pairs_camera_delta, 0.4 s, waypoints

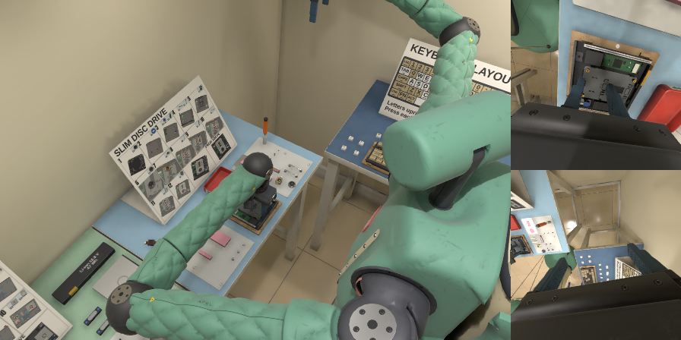R 211 -531 1395, 0 63 78, 44 -70 57, 110. L 7 123 1381, 0 63 78, -84 -42 34, 39. Camera 1978, 0 -63 -78

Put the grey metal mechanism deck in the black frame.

R: position x=+0 y=+0 z=+0 | L: position x=+0 y=-1 z=+0 grip=+15
